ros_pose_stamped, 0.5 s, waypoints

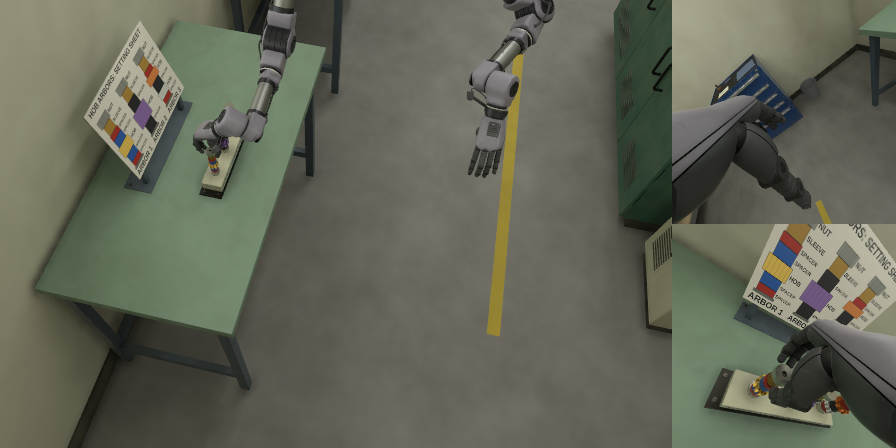R 500 -393 164, 0 1 -100, -23 -97 -1, 37, tips 15 20 124, 23 73 125, 5 73 125, -11 40 65, -27 38 58. L 408 432 305, 0 0 -100, -100 0 0, 96, tips 15 12 123, 26 -105 124, 5 -106 125, -16 -106 122, -40 -102 103. Base. Camera 1511 223 1677, -49 -9 -87, -23 97 3
right_pose: {position: {x: 0.5001, y: -0.3930, z: 0.1637}, orientation: {x: -0.993, y: 0.118, z: 0.002, w: 0.003}}
right_gripper: {position: 0.0375}
right_thumb: {thumb_x: 0.0145, thumb_y: 0.0203, thumb_z: 0.1239}
right_index: {index_x: 0.0228, index_y: 0.0726, index_z: 0.1250}
right_middle: {middle_x: 0.0050, middle_y: 0.0730, middle_z: 0.1249}
right_ring: {ring_x: -0.0113, ring_y: 0.0400, ring_z: 0.0649}
right_little: {little_x: -0.0271, little_y: 0.0379, little_z: 0.0583}
left_pose: {position: {x: 0.4083, y: 0.4323, z: 0.3052}, orientation: {x: -0.707, y: 0.707, z: 0.000, w: 0.000}}
left_gripper: {position: 0.0960}
left_thumb: {thumb_x: 0.0150, thumb_y: 0.0120, thumb_z: 0.1231}
left_index: {index_x: 0.0259, index_y: -0.1054, index_z: 0.1244}
left_middle: {middle_x: 0.0050, middle_y: -0.1062, middle_z: 0.1253}
left_ring: {ring_x: -0.0161, ring_y: -0.1063, ring_z: 0.1217}
left_little: {little_x: -0.0397, little_y: -0.1020, little_z: 0.1032}
base: {forward: 0.0000, left: 0.0000, turn_left: 0.000}

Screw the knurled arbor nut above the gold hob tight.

right_pose: {position: {x: 0.4985, y: -0.3923, z: 0.1629}, orientation: {x: -0.886, y: -0.463, z: 0.001, w: 0.002}}
right_gripper: {position: 0.0374}
right_thumb: {thumb_x: 0.0146, thumb_y: 0.0201, thumb_z: 0.1237}
right_index: {index_x: 0.0223, index_y: 0.0719, index_z: 0.1251}
right_middle: {middle_x: 0.0050, middle_y: 0.0731, middle_z: 0.1248}
right_ring: {ring_x: -0.0115, ring_y: 0.0399, ring_z: 0.0655}
right_little: {little_x: -0.0272, little_y: 0.0380, little_z: 0.0586}
left_pose: {position: {x: 0.4079, y: 0.4320, z: 0.3050}, orientation: {x: -0.707, y: 0.707, z: 0.000, w: 0.000}}
base: {forward: -0.0001, left: 0.0000, turn_left: 0.000}
